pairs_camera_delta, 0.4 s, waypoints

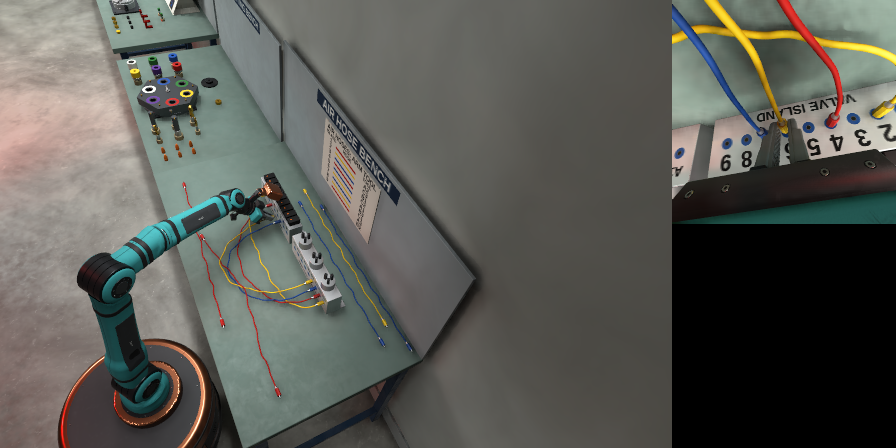R -286 -32 1795, 53 27 80, -45 -71 54, 12. Base. Camera 1450, 9 -63 -77

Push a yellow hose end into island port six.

position x=+10 y=-3 z=+4 grip=-12 | base forward=+0 left=+0 turn_left=+0.0
